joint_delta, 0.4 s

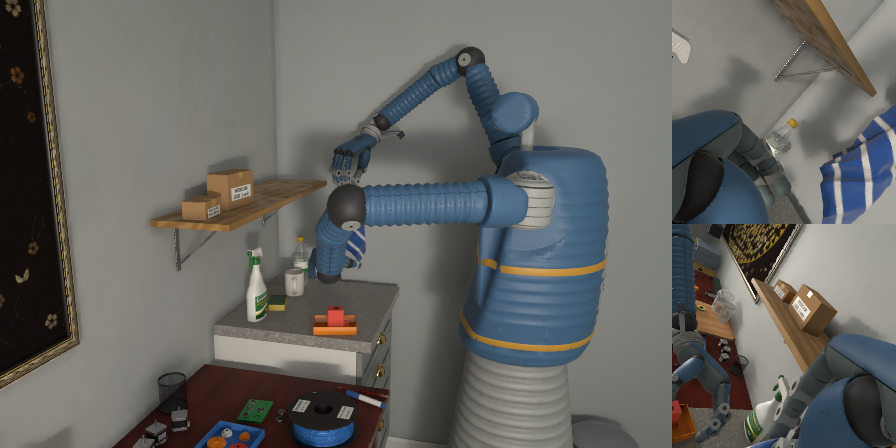R joints 160 13 -16 103 -127 53 71, 643 -331 1334, 12 16 -98, 56 80 19, 0, tips 27 68 195, 38 90 200, 7 85 198, -22 84 193. L joints 93 26 50 97 -98 24 83, 610 -138 1081, -36 -88 -31, -93 38 0, 72, tips 26 -26 198, 37 -124 199, 7 -124 200, -22 -125 194. Torso joints 409. Camera 128 1709 1637, 26 -94 -21, -96 -27 0

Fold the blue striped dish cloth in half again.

Rt502518493i498485495m501497499 L500500500500500500500501t500500500m500500500r500500500
